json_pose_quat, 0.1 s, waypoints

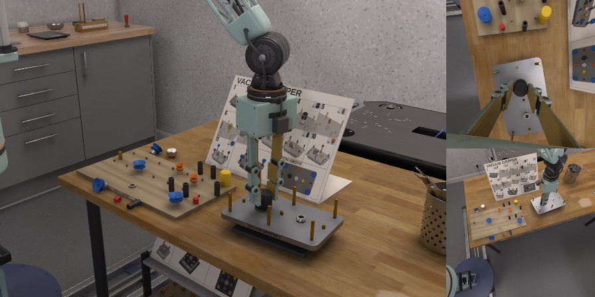R 885 370 96, 0 0 -100, 25 97 0, 40. Base. Camera 1532 -524 650, -61 70 -37, 75 66 0
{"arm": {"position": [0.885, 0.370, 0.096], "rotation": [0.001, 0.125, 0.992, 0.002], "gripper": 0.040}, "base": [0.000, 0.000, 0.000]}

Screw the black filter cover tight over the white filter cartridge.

{"arm": {"position": [0.884, 0.370, 0.097], "rotation": [-0.002, 0.227, 0.974, 0.002], "gripper": 0.028}}
